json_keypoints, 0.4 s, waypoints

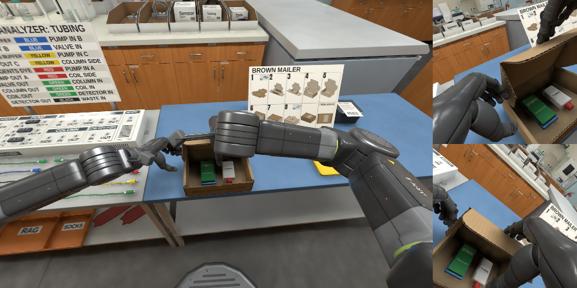R 427 -22 1019, 17 1 -99, 98 7 17, 93, tips 15 -8 124, 21 100 126, 4 100 126, -13 102 121, -28 101 104. L 437 109 939, 10 -47 -88, -96 19 -21, 41, tips 15 -19 125, 21 -74 125, 4 -75 125, -13 -76 121, -27 -77 110. Base. Head -3 46. Camera 86 -3 1397, 67 -4 -74, -5 -100 0
{"right": {"points": [406.8, -23.8, 1137.1, 371.8, -26.0, 1009.2, 482.5, -18.6, 1028.4], "thumb": [14.6, -7.7, 123.9], "index": [21.2, 99.9, 126.1], "middle": [4.1, 99.8, 125.6], "ring": [-12.5, 101.9, 121.4], "little": [-28.0, 101.2, 104.1]}, "left": {"points": [425.5, 165.1, 1044.5, 407.8, 114.3, 933.0, 466.3, 103.0, 945.5], "thumb": [15.2, -18.6, 124.5], "index": [20.9, -74.3, 125.2], "middle": [4.5, -74.6, 125.2], "ring": [-12.6, -75.7, 121.4], "little": [-27.0, -76.9, 109.6]}, "base": [0.0, 0.0, 0.000], "head": [-0.050, 0.801]}

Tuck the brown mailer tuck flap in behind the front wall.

{"right": {"points": [428.4, -25.0, 1147.3, 393.2, -27.1, 1020.2, 501.1, -19.5, 1037.4], "thumb": [14.6, -7.8, 123.9], "index": [21.2, 98.9, 126.1], "middle": [4.1, 98.8, 126.1], "ring": [-12.5, 101.8, 121.1], "little": [-28.2, 101.4, 104.2]}, "left": {"points": [439.9, 180.7, 1056.3, 422.6, 129.4, 945.0, 481.0, 118.4, 957.6], "thumb": [15.3, -18.4, 124.5], "index": [21.2, -74.8, 125.5], "ring": [-12.6, -75.8, 121.3], "little": [-26.9, -77.1, 109.6]}, "base": [-0.3, 0.0, 0.000], "head": [-0.052, 0.800]}
